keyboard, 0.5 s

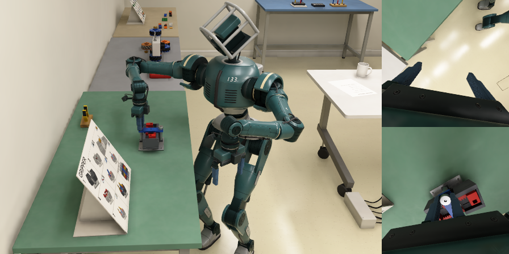R -234 941 1793, 0 100 0, 25 0 97, 24. L 148 872 1274, 0 100 0, 80 0 60, 110. Base. Camera 1046, 1 46 89, 100 -1 0

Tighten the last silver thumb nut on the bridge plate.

R> w1 e41 x14
